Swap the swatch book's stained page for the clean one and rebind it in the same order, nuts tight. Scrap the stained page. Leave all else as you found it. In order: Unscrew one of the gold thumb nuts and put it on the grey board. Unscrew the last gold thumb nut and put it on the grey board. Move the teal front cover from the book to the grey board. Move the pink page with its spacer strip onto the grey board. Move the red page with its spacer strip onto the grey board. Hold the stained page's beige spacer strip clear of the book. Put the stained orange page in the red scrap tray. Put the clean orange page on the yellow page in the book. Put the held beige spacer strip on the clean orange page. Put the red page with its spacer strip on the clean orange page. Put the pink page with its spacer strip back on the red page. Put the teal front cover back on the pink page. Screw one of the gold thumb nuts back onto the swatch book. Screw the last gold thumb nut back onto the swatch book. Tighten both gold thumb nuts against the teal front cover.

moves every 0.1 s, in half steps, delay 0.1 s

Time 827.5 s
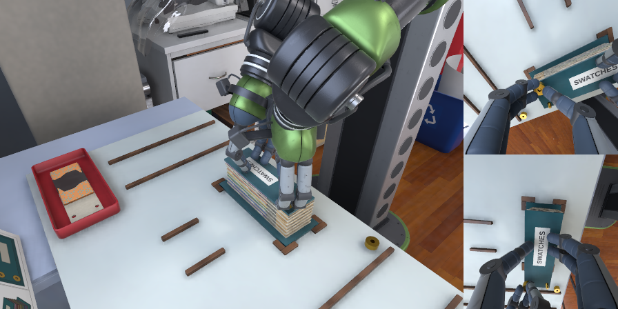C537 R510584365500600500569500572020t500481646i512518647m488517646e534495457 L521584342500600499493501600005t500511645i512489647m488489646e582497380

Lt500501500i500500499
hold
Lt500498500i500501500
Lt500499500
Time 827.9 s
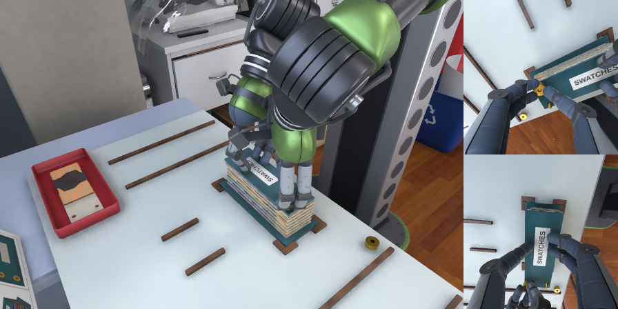C537 R510584365500600500569500572020t500481646i512518647m488517646e534495457 L521584342500600499493501600007t500513645i512489646m488488647e582497380

Lt500495499i500503499m500502499
Lt500498499i500501499m500502499
Lt500498500i500502500
Lt500501500i500499500m500501500
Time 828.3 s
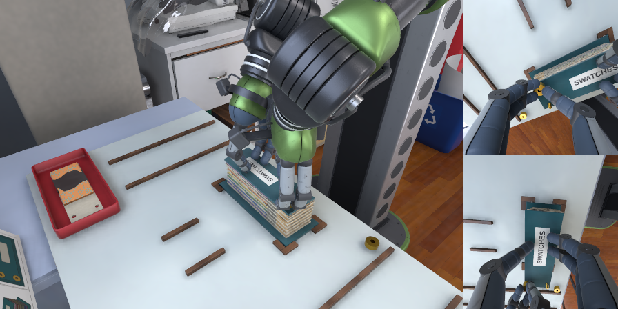C537 R510584365500600500569500572020t500481646i512518647m488517646e534495457 L521584342500600499493501600003t500510644i512490646m488489646e582497380

Lt500500501i500501500
Lt500502501i500499500m500500501
hold
hold
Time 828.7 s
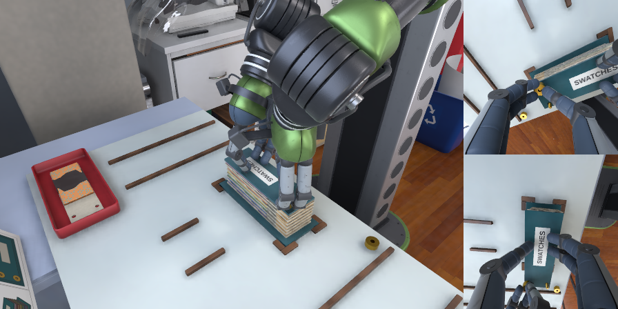C537 R510584365500600500569500572020t500481646i512518647m488517646e534495457 L521584342500600499493501600004t500511645i512489646m488489646e582496380

Lt500499501i500501500
Lt500500501i500501500
Lt500498500
Li500501500
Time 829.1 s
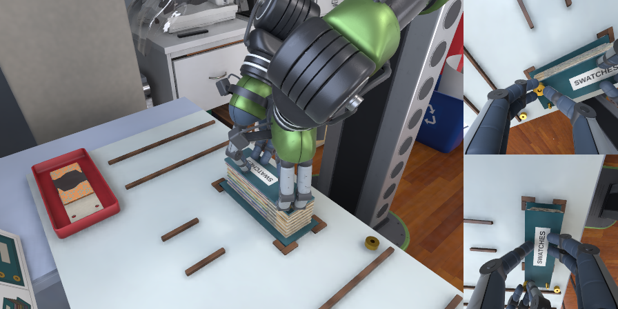C537 R510584365500600500569500572020t500481646i512518647m488517646e534495457 L521584342500600499493501600006t500512646i512489647m488488647e582497380

L501504501t500500499i500500499
hold
L500504500t500499500i500501500
L500504500t500499500i500501500m500501499
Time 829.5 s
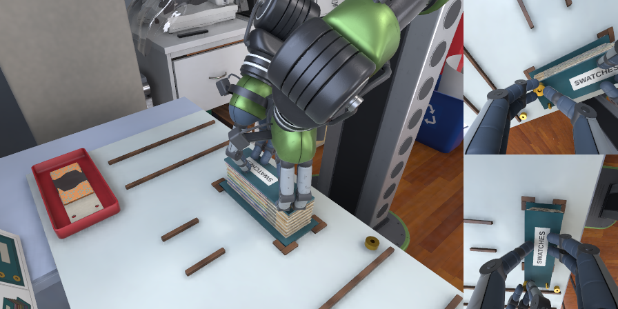C537 R510584365500600500569500572020t500481646i512518647m488517646e534495457 L521584342500600499493501600007t500513645i512488646m488488647e582496380

L500504500t500494499i500504499m500504498
L501504501
L501504501t500497499i500501499m500502499
Lt500497499i500501500
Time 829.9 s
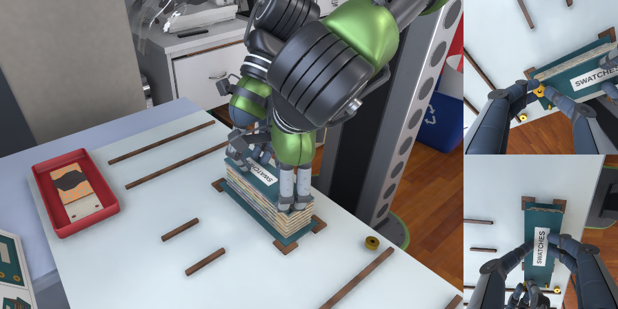C537 R510584365500600500569500572020t500481646i512518647m488517646e534495457 L521585342500600499493501600005t500512645i512490646m488490646e581496380

L501506501m500500501
hold
Lt500497500i500501500m500501500
hold
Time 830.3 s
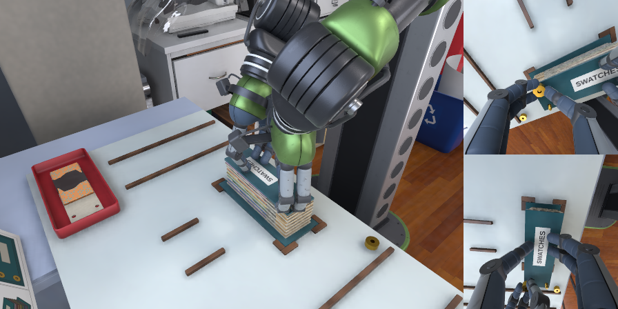C537 R510584365500600500569500572020t500481646i512518647m488517646e534495457 L521585342500600499493501600006t500512645i512489646m488489647e581496380

Lt500498500m500501499
hold
hold
Lt500499500i500501500
